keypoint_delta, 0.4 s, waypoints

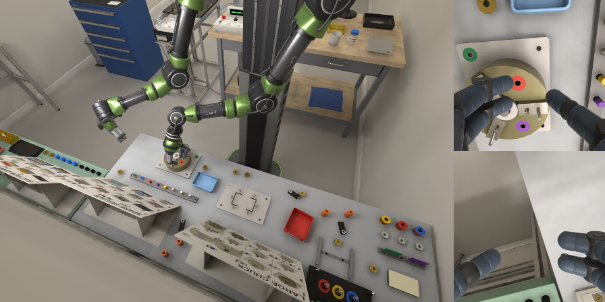R -613 857 717, 0 100 0, 82 0 -58, 50, tips 0 -34 131, 12 33 132, -12 33 132. L -264 844 561, -1 100 1, -53 0 -85, 32, tips 0 25 146, 12 -24 146, -12 -24 147. Base. Camera 1808, -4 81 58, 100 4 0

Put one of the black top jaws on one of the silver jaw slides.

R500500500496500503503500498t500500500i500500500m500501500 L596494402529499487477499511t500500500i500500500m500500500 B500500500
